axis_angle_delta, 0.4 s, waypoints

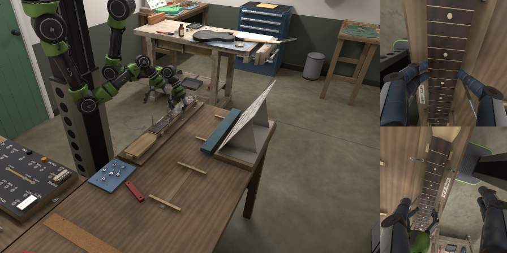R 336 143 1035, 0 0 -100, -93 -37 0, 126, tips 0 -75 146, 12 74 147, -12 74 147. L 376 289 919, 0 -7 -100, 100 0 0, 52, tips 0 34 145, 12 -34 146, -12 -35 147. Base. Camera 1113 -941 1787, -38 73 -57, 88 48 2

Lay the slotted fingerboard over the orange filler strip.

right position: 0.0 0.0 0.0; thumb: 0.0 0.0 0.0; index: 0.0 -0.1 0.1; middle: 0.0 0.0 0.0
left position: 0.0 0.0 -0.1; rotation: -0.93 -0.36 0.03 0.1; gripper: 6.6; thumb: 0.0 1.0 0.0; index: 0.0 -0.9 0.0; middle: 0.0 -0.9 0.0
base: 0.0 0.0 0.0
